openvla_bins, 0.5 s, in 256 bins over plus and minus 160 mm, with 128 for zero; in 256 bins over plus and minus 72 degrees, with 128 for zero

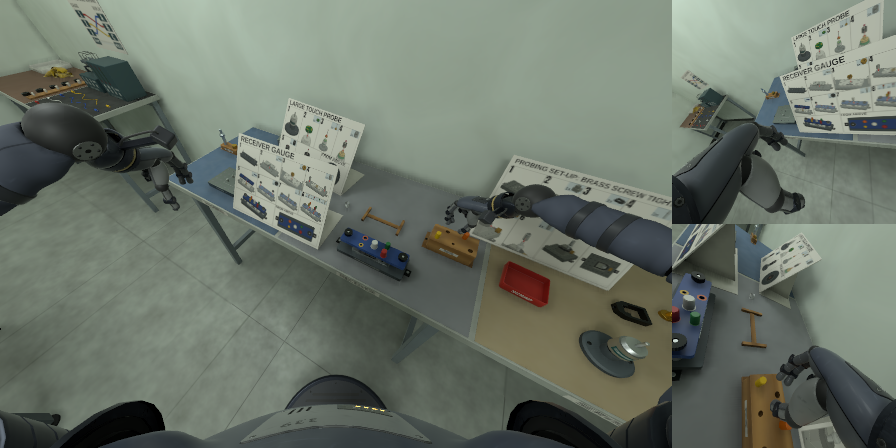R 375 4 699, -1 63 77, -42 -70 57, 27, tips 15 26 124, 24 68 126, 6 68 125, -10 40 66, -22 39 60. L -360 -76 516, 0 64 76, 17 75 -64, 73, tips 15 -3 125, 24 -91 126, 6 -91 126, -10 -40 66, -21 -39 59. Base. Head 0 50. Camera 679, 0 -64 -77

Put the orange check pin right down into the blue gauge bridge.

174 132 143 127 131 130 79 128 127 128 128 128 128 128 128 128 128 128 128 128 128 128 128 128 128 128 128 128 195 128 128 128 128 128 128 128 128 128 128 128 128 128 128 128 128 128 128 128 128
